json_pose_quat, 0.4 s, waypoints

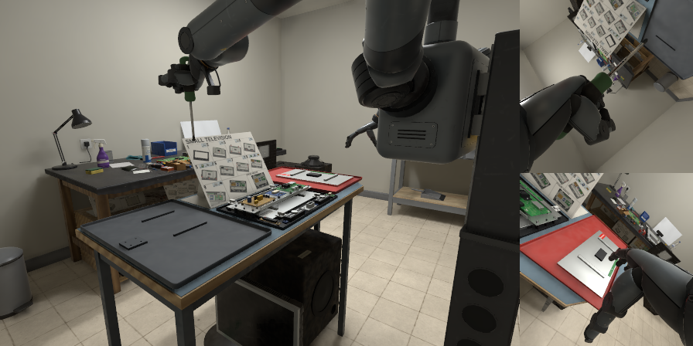R 469 -515 183, 0 0 -100, 98 21 0, 96, tips 17 -26 116, 31 121 114, 6 122 115, -20 122 111. L 515 475 435, 75 64 -16, -61 77 19, 0, tips 23 -36 94, 25 -44 66, 6 -41 66, -13 -37 59. Base. Camera -164 804 370, 70 -68 -22, -70 -72 -1
{"right": {"position": [0.469, -0.515, 0.183], "rotation": [0.000, -0.628, -0.778, -0.001], "gripper": 0.096, "thumb": [0.017, -0.026, 0.116], "index": [0.031, 0.121, 0.114], "middle": [0.006, 0.122, 0.115], "ring": [-0.020, 0.122, 0.111]}, "left": {"position": [0.515, 0.475, 0.435], "rotation": [0.583, -0.189, 0.738, 0.281], "gripper": 0.000, "thumb": [0.023, -0.036, 0.094], "index": [0.025, -0.044, 0.066], "middle": [0.006, -0.041, 0.066], "ring": [-0.013, -0.037, 0.059]}, "base": [0.000, 0.000, 0.000]}

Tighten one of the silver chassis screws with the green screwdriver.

{"right": {"thumb": [0.016, -0.030, 0.114], "index": [0.030, 0.121, 0.114]}, "left": {"position": [0.520, 0.457, 0.424], "rotation": [0.558, -0.211, 0.738, 0.314], "index": [0.025, -0.045, 0.064], "middle": [0.006, -0.038, 0.060], "ring": [-0.013, -0.038, 0.059]}}
